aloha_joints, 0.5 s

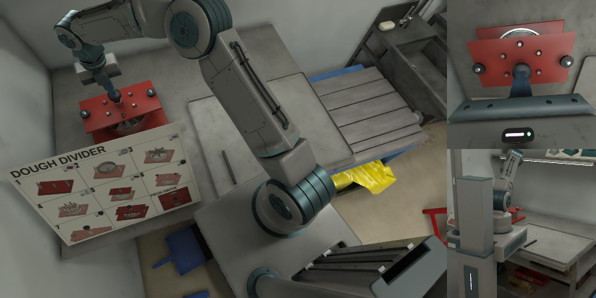R joints -7 52 32 70 -28 65 47, 636 263 171, 1 1 -100, -11 -99 -1, 0. Torso joints 609. Base. Camera 18 224 809, 36 -24 -90, -51 -86 2
[-0.127, 0.908, 0.560, 1.223, -0.481, 1.130, 0.825, 0.00, 0.609, 0.000, 0.000, 0.000]

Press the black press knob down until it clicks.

[-0.141, 0.963, 0.541, 1.211, -0.494, 1.101, 0.828, 0.00, 0.607, 0.000, 0.000, 0.000]
